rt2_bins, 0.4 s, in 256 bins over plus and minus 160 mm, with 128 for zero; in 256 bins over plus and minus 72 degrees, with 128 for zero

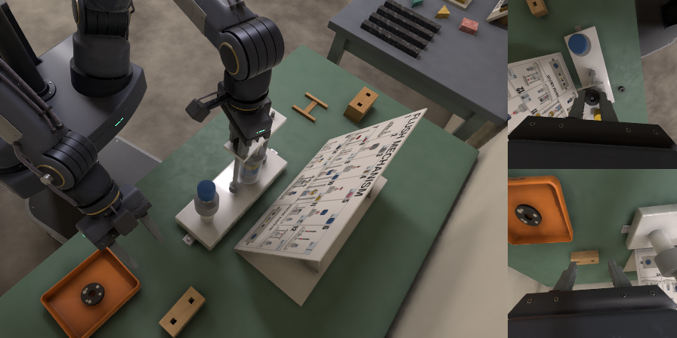R 498 -199 114, 55 -9 -83, 16 99 0, 55. L 555 40 228, 0 0 -100, -85 52 0, 24. Base. Camera 714 -297 758, -17 49 -86, 86 50 11

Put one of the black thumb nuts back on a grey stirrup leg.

0 128 128 128 128 128 128 127 127 129 128 128 128 36 219 128 128 128
